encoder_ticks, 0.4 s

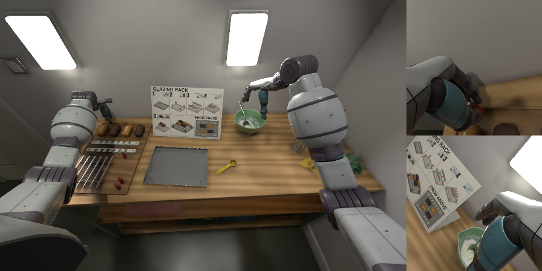R joints 50 22 -23 99 43 -91 -3, 741 -121 281, 0 0 -100, 82 57 0, 119, tips 21 -14 152, 30 130 154, 6 130 155. L joints 41 39 1 57 20 -61 17, 756 740 70, 0 0 -100, -81 -59 0, 9, tips 22 -45 153, 33 -73 154, 9 -74 155. Torso joints 566. Base. Camera 110 14 726, 67 12 -73, 17 -99 0
2619,2295,1791,3172,2536,1010,2018,119,21,-14,152,30,130,154,6,130,155,2518,2489,2064,2694,2281,1351,2243,9,22,-45,153,33,-73,154,9,-74,155,566,0,0,2048

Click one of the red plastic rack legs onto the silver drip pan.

2619,2295,1791,3171,2536,1010,2018,119,21,-13,152,30,130,154,6,130,155,2444,2510,2095,2907,2285,1205,2307,0,23,-58,149,33,-67,153,8,-67,151,566,0,0,2048
